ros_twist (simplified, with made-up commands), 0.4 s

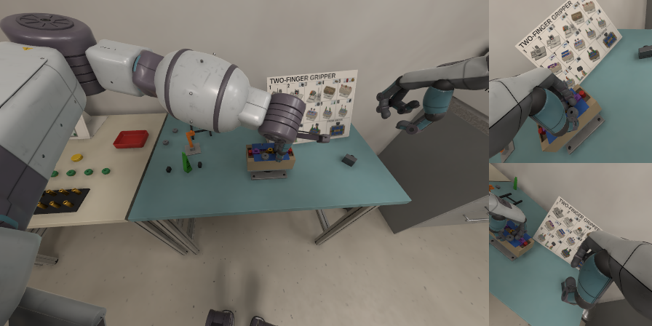R 614 -297 302, 1 0 -100, 90 43 0, 13, tips 24 34 133, 26 82 135, 9 54 93. L 616 -36 135, 1 -2 -100, -100 2 -1, 27, tips 21 -34 153, 34 -82 154, 9 -82 154. Base. Head 11 51. Camera 202 15 563, 62 12 -77, 18 -98 0

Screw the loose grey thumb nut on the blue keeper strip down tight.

right_twist: {linear: {x: 0.000, y: 0.000, z: 0.000}, angular: {x: 0.00, y: 0.00, z: 0.00}}
right_gripper: {position: 0.014}
right_thumb: {thumb_x: 0.000, thumb_y: 0.000, thumb_z: 0.000}
right_index: {index_x: 0.000, index_y: 0.000, index_z: 0.000}
right_middle: {middle_x: 0.000, middle_y: 0.000, middle_z: 0.000}
left_twist: {linear: {x: 0.000, y: 0.001, z: 0.002}, angular: {x: 0.00, y: 0.00, z: 0.40}}
left_gripper: {position: 0.026}
left_thumb: {thumb_x: 0.000, thumb_y: 0.000, thumb_z: 0.000}
left_index: {index_x: 0.000, index_y: 0.000, index_z: 0.000}
left_middle: {middle_x: 0.000, middle_y: 0.000, middle_z: 0.000}
cmd_vel: {linear: {x: 0.000, y: 0.000}, angular: {z: 0.000}}
head: {pan: 0.00, tilt: 0.00}
